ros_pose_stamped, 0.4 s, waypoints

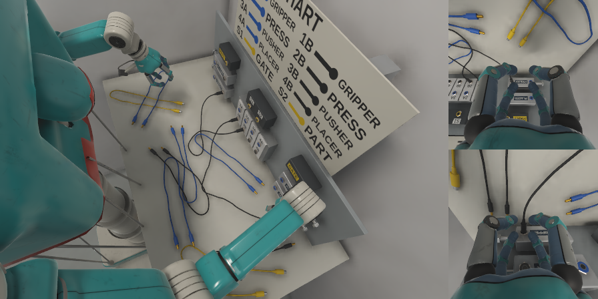R 502 -296 96, 14 2 -99, 70 70 11, 29, tips 0 -21 123, 21 0 123, 0 21 123, -21 0 123. L 333 280 161, 43 -1 -90, -64 70 -31, 31, tips 0 22 123, 22 0 123, 0 -22 123, -22 0 123. Base. Camera 237 -331 764, 26 40 -88, 91 -40 9
right_pose: {position: {x: 0.5018, y: -0.2956, z: 0.0964}, orientation: {x: 0.384, y: 0.921, z: 0.036, w: 0.060}}
right_gripper: {position: 0.0292}
right_thumb: {thumb_x: 0.0000, thumb_y: -0.0214, thumb_z: 0.1234}
right_index: {index_x: 0.0210, index_y: 0.0000, index_z: 0.1232}
right_middle: {middle_x: 0.0000, middle_y: 0.0212, middle_z: 0.1231}
right_ring: {ring_x: -0.0214, ring_y: 0.0000, ring_z: 0.1234}
left_pose: {position: {x: 0.3326, y: 0.2797, z: 0.1615}, orientation: {x: -0.374, y: 0.901, z: -0.088, w: 0.203}}
left_gripper: {position: 0.0307}
left_thumb: {thumb_x: 0.0000, thumb_y: 0.0221, thumb_z: 0.1230}
left_index: {index_x: 0.0223, index_y: 0.0000, index_z: 0.1231}
left_middle: {middle_x: 0.0000, middle_y: -0.0220, middle_z: 0.1229}
left_ring: {ring_x: -0.0220, ring_y: 0.0000, ring_z: 0.1235}
base: {forward: 0.0000, left: 0.0000, turn_left: 0.000}

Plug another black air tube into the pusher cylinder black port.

right_pose: {position: {x: 0.5029, y: -0.3262, z: 0.0987}, orientation: {x: 0.446, y: 0.888, z: 0.103, w: 0.042}}
right_gripper: {position: 0.0287}
right_thumb: {thumb_x: 0.0000, thumb_y: -0.0212, thumb_z: 0.1235}
right_index: {index_x: 0.0214, index_y: 0.0000, index_z: 0.1234}
right_middle: {middle_x: 0.0000, middle_y: 0.0216, middle_z: 0.1232}
right_ring: {ring_x: -0.0209, ring_y: 0.0000, ring_z: 0.1235}
left_pose: {position: {x: 0.3327, y: 0.2796, z: 0.1615}, orientation: {x: -0.374, y: 0.901, z: -0.088, w: 0.203}}
left_gripper: {position: 0.0312}
left_thumb: {thumb_x: 0.0000, thumb_y: 0.0227, thumb_z: 0.1230}
left_index: {index_x: 0.0224, index_y: 0.0000, index_z: 0.1232}
left_middle: {middle_x: 0.0000, middle_y: -0.0220, middle_z: 0.1233}
left_ring: {ring_x: -0.0219, ring_y: 0.0000, ring_z: 0.1235}
base: {forward: 0.0001, left: 0.0000, turn_left: 0.000}
